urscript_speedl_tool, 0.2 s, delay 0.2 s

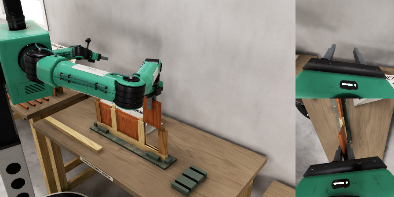R -3 690 1257, -4 100 4, 67 0 75, 15. L -328 664 1920, 61 42 67, 74 -1 -67, 60. Base. Camera 1775, -1 46 89, 100 3 0

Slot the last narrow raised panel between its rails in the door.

speedl(in_tool([-0.001, 0.000, 0.012, 0.00, 0.00, 0.00]), a=5) # right
rq_move(255) # right
speedl(in_tool([0.000, 0.000, 0.000, 0.00, 0.00, 0.00]), a=5) # left
rq_move(115) # left
set_base([0.000, 0.000, 0.00])
